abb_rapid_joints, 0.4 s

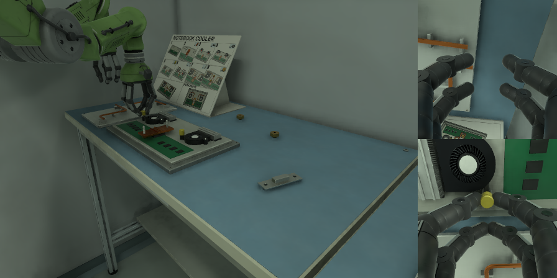R joints -35 4 38 59 136 125 -9, 455 67 41, 0 0 -100, -100 0 0, 8, tips 19 -12 147, 18 12 147, -18 6 146, -18 -5 146. L joints 17 -4 37 85 108 161 8, 459 316 108, 0 0 -100, -12 99 0, 29, tips 18 23 146, 18 -22 147, -18 -23 146, -18 23 146. Torso joints 824. Base. Camera 89 -707 283, 59 70 -39, 76 -65 -1
T_ROB_R: MoveAbsJ [-35.2,4.0,37.8,59.0,135.9,125.5,-9.0], vmax, fine, tool0;
T_ROB_R: g_MoveTo 7.7;
T_ROB_R: Set_thumb [18.9,-11.8,146.9];
T_ROB_R: Set_index [18.4,11.9,147.4];
T_ROB_R: Set_middle [-18.4,6.1,145.7];
T_ROB_R: Set_ring [-18.4,-5.2,145.8];
T_ROB_L: MoveAbsJ [17.4,-4.5,36.8,85.5,108.3,161.3,8.0], vmax, fine, tool0;
T_ROB_L: g_MoveTo 29.4;
T_ROB_L: Set_thumb [18.4,23.0,146.4];
T_ROB_L: Set_index [18.4,-22.4,146.7];
T_ROB_L: Set_middle [-18.4,-22.8,146.5];
T_ROB_L: Set_ring [-18.4,22.5,146.2];
Set_torso [824.5];
Set_base [0.0,0.0,0.0];

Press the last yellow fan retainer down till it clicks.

T_ROB_R: MoveAbsJ [-35.2,4.0,37.1,59.0,136.5,124.5,-8.4], vmax, fine, tool0;
T_ROB_R: g_MoveTo 0.0;
T_ROB_R: Set_thumb [18.8,-1.3,142.3];
T_ROB_R: Set_index [18.4,-4.7,140.3];
T_ROB_R: Set_middle [-18.4,-5.1,140.4];
T_ROB_R: Set_ring [-18.4,6.1,140.7];
T_ROB_L: Set_index [18.4,-22.6,146.7];
T_ROB_L: Set_middle [-18.4,-22.3,146.5];
T_ROB_L: Set_ring [-18.4,22.7,146.4];
Set_base [-0.1,0.1,0.0];
